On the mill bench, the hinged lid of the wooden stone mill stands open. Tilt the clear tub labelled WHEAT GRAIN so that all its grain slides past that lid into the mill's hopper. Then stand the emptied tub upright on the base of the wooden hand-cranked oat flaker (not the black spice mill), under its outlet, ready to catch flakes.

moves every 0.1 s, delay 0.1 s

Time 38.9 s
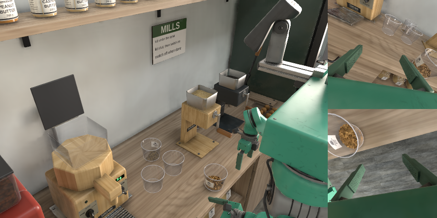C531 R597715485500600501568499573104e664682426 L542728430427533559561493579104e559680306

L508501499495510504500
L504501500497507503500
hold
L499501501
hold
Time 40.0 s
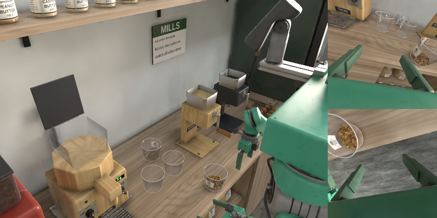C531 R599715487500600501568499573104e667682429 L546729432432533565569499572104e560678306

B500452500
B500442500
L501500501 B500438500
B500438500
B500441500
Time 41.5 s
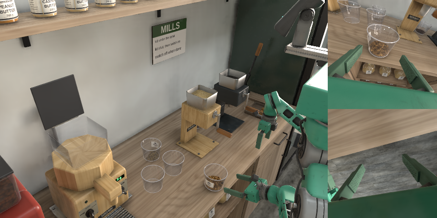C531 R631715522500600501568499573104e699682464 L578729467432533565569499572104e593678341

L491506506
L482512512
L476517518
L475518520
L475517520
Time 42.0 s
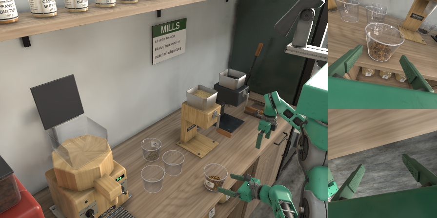C531 R631715522500600502568499573104e699682464 L570735474432533565569499573104e603681344

L477513519
L480511518
L483509517
L486507514
L489504510
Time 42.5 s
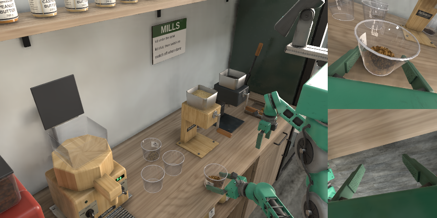C531 R631715522500600502568499573104e699682464 L560740483432533565569499572104e611686353

L493502505
hold
L500500500
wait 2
L500500500500500500482
hold
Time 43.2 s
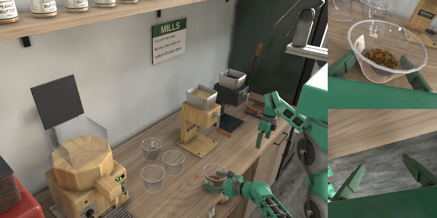C531 R631715522500600501568499573104e699682464 L559740484432533565569499572104e612687354

hold
hold
hold
hold
hold
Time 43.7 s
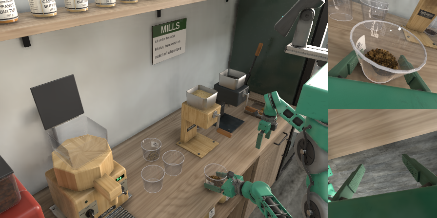C531 R631715522500600501568499573104e699682464 L558740484432533565569499572092e612687354

hold
L500495500
L500485500
L500472501
L500461501
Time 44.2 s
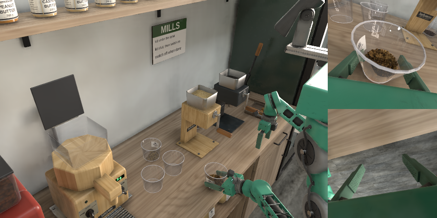C531 R631715522500600501568499573104e699682464 L559735484432533565569499572092e612686353

L501453501
L501451501
L500454500
L499460500
L500472499
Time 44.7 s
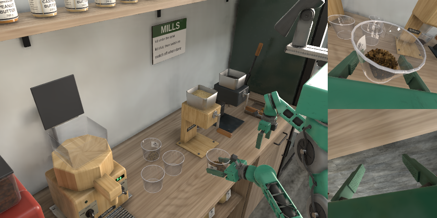C531 R631715522500600501568499573104e699682464 L559713484432533565569499572092e612683349

L500486500
hold
hold
hold
hold
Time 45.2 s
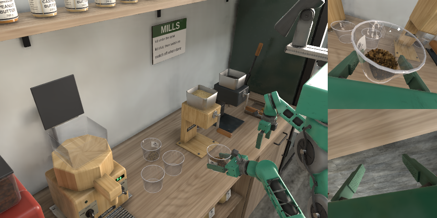C531 R631715522500600501568499573104e699682464 L559709484432533565569499572091e612682348

L488491495500498500500
L474481489500496500500
L462472485500495500500
L457470483500494500500
L453468481500493500500
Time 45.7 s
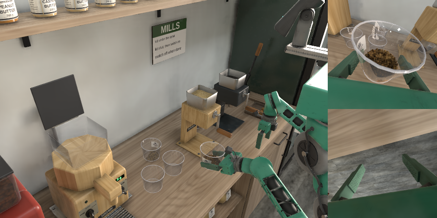C531 R631715522500600501568499573104e699682464 L546700479428533561564499576092e619681350

L453469480500492500500
L453468480500492501500
L452468480500493501500
L453468479499493500500
L454469478498493500500
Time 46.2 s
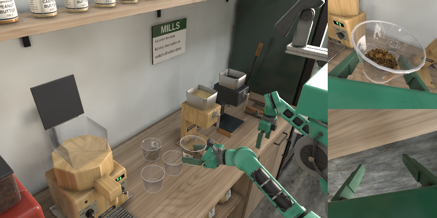C531 R631715522500600501568499573104e699682464 L521684469421534552555499584092e626683361

L455468478497492501500
L456467479497493501500
L456465479496493501500
L456465479495493500500
L457465480495493501500
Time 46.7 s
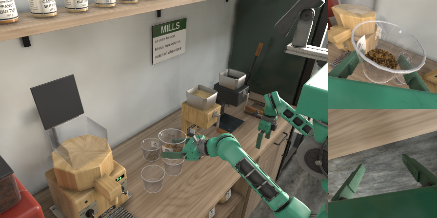C531 R631715522500600502568499573104e699682464 L499668458416536540544505590092e618685378

L457464480495493501500
L457464479494493501500
L456463479493493501500
L455464479492493502500
L455465480492493502500
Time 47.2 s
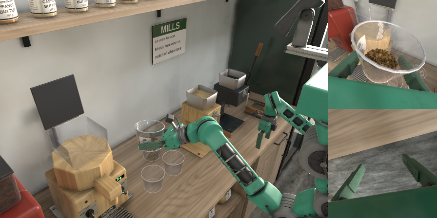C531 R631715522500600502568499573104e699682464 L476650448411538526534516593092e598682392

L455467479491492502500
L453468479491492502500
L451471479490493503500
L450475479490493503500
L449480479489493503500
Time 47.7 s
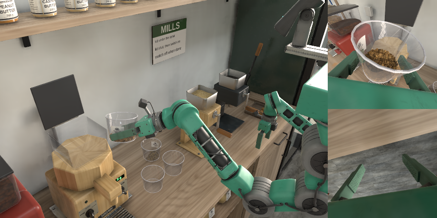C531 R631715522500600502568499573104e699682464 L452635437408537508521532592092e577672401

L448485479488494504500
L446490479486497503500
L446494478485499502500
L445496479484500501500
L447500480483500501500
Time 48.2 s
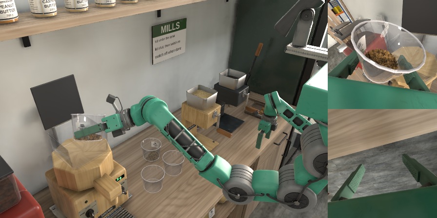C531 R631715522500600501568499573104e699682464 L425630426406534494515554583091e559661403

L454502483481500502500
L464501487480500502500
L480500495479500501500
L492498503479500501500
L499497509479501501500
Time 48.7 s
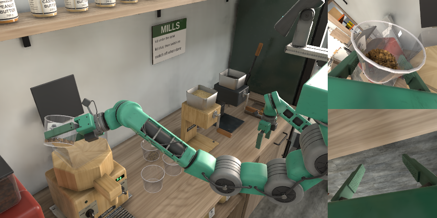C531 R631715522500600501568499573104e699682464 L410629420406528483513579559092e551654405

L501497510480500501500
L501495509481500501500
L501495509482500501500
L500496509483500501500
L500497510484500501500
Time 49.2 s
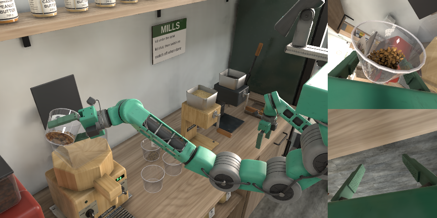C531 R631715522500600501568499573104e699682464 L410628424405520475512595530091e551653408

L500495510485500501500
L500495509485500501500
L500495510485500501500
L500496510485500501500
L500496510486500501500
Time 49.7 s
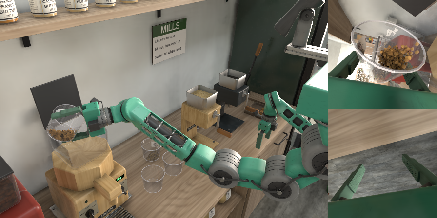C531 R631715522500600501568499573104e699682464 L410625429405511471510599504091e551653411

L500497510485500501500
L500497510485500501500
L501497510485500500500
L500497510485500500500
L500496511485500501500
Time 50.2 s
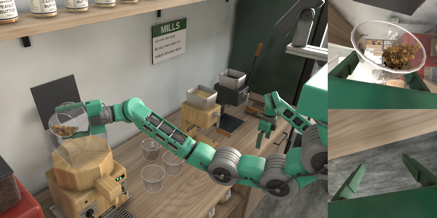C531 R631715522500600501568499573104e699682464 L410624434405502469510597478091e552653414

L501496512485500501500
L501495513485500501500
L501497514484500501500
L501499514483500501500
L501500515483500501500
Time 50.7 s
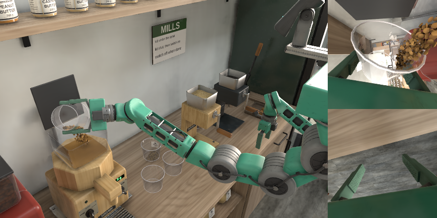C531 R631715522500600501568499573104e699682464 L411622440405492470508587452091e552652416

L501500514484500501500
L500499509490500500500
hold
L500499500
hold
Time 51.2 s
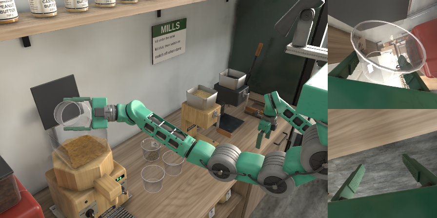C531 R631715522500600501568499573104e699682464 L411622444405487472508579439091e552652417

hold
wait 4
L499500499
hold
hold
hold
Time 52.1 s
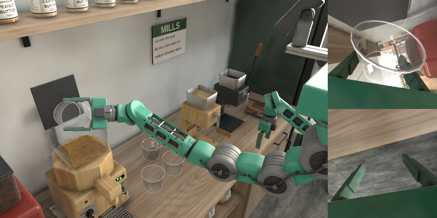C531 R631715522500600501568499573104e699682464 L411622444405487472508579440091e552652417

L515498505503501500500
L531497510507503501500
L546498517512505501500
L552501520514506501500
L554501522516507502500
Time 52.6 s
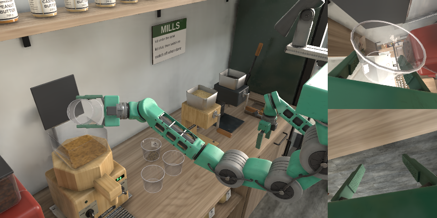C531 R631715522500600501568499573104e699682464 L426621450403490476503587451091e562661416

L554505522517509502500
L552511520517510501500
L548516517517511501500
L545521516517512501500
L542525515517512500500
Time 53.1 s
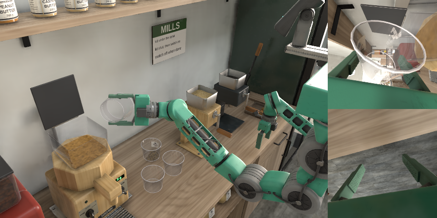C531 R631715522500600501568499573104e699682464 L452627459401493492495598479091e580673409

L539528514516513499500
L537530513516513499500
L535533511516513499500
L534535511516513498500
L533536511516513497500
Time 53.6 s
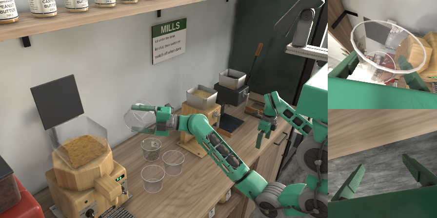C531 R631715522500600501568499573104e699682464 L471642466401495512496600508091e597682397

L532536513516513496500
L532534514515514495500
L531532514514514495500
L532532513514514494500
L532532513514514494500
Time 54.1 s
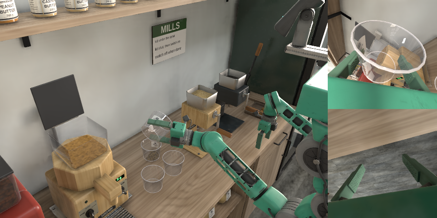C531 R631715522500600501568499573104e699682464 L487659473406498534509594533091e610686384

L532531514514514493500
L532532514514514492500
L532531513513514492500
L531531512512514491500
L531531510511514490500
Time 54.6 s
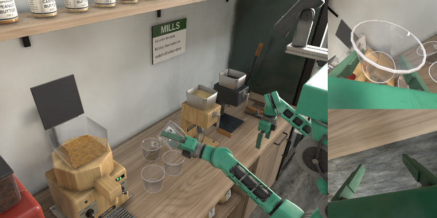C531 R631715522500600501568499573104e699682464 L504675479417500555532581549091e619686373

L531532508511514490500
L532535506510514490500
L533537505510514489500
L533536504509514488500
L532535503508513488500
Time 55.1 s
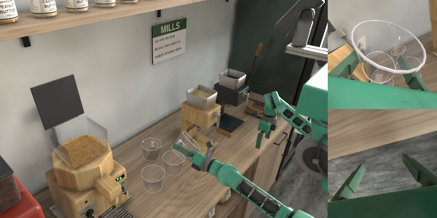C531 R631715522500600501568499573104e699682464 L520692482432503574558564551091e627682365

Re500501500 L533536503507513488500e507472495
L534538505507514487500e506486497
L534539509506514486500e503495499
L532538512504514485500e499502502
L529535519502514484500e493506506
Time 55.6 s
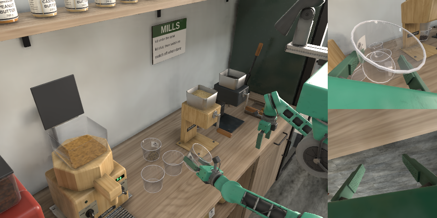C531 R631715522500600501568499573104e699682464 L537710485452507587581542541091e629675364

Re500502500 L527533527500514484500e486505511
L524530537499512484500
L522528545498512484500
L518525551496511485500
L514521554495511486500
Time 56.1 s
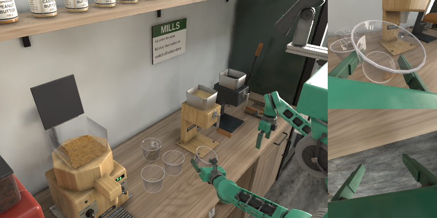C531 R631715522500600502568499573104e699683464 L549725504476519595596517521091e618677373

L511517554495509487500
L510514553495508488500
L509512551495508491500
L507510549495508494500
L505509546496506497500
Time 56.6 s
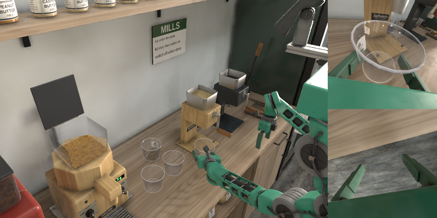C531 R631715522500600502568499573104e699683464 L554733530495529595600500505091e603676395

L504506544496503499500
L502506539
L500504536
L499505531499500500500
L499504527
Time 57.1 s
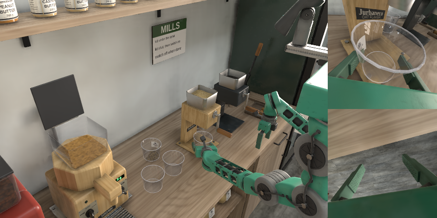C531 R631715522500600502568499573104e699683464 L555735550498533595600499503091e595674413

L500505523
L501506519
L500506514
L500507509
L500505504
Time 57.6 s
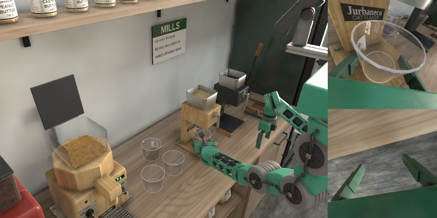C531 R631715522500600502568499573104e699683464 L555738559498533594600499503091e592674422

hold
hold
L500502499500500500514
hold
hold
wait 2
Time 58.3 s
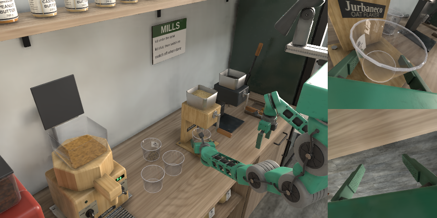C531 R631715522500600501568499573104e699683464 L556739559498533594600499503102e592674422

hold
hold
L501499493
L502499484
L502498469
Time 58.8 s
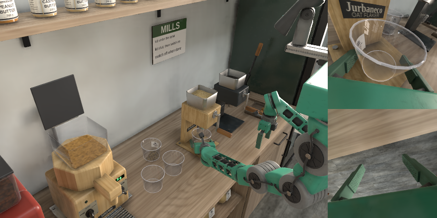C531 R631715522500600501568499573104e698683464 L556739556498533594600499503104e593675419

L502495458
L502493452
L503492451
L502491457
L502491464
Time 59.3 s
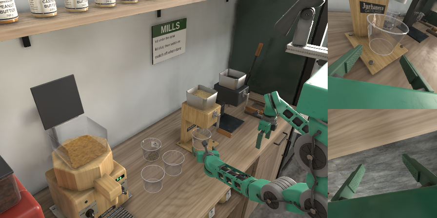C531 R631715522500600501568499573104e698682464 L557736534498533594600499503104e601675399

L501493477
L500497490
hold
hold
hold
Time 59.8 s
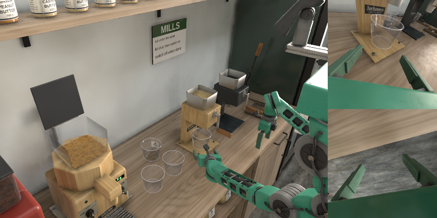C531 R631715522500600501568499573104e698683464 L557734528498533594600499503104e604675394

hold
hold
hold
hold
hold
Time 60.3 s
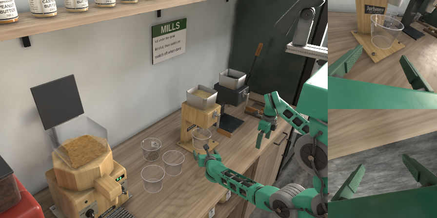C531 R631715522500600501568499573104e699683464 L557734528498533594600499503104e604675394

hold
hold
hold
hold
hold
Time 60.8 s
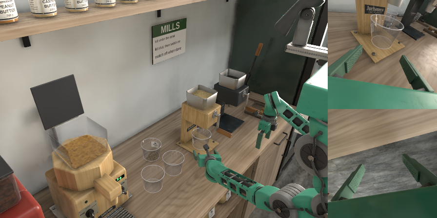C531 R631715522500600501568499573104e699683464 L557734528498533594600499503104e604675394

done
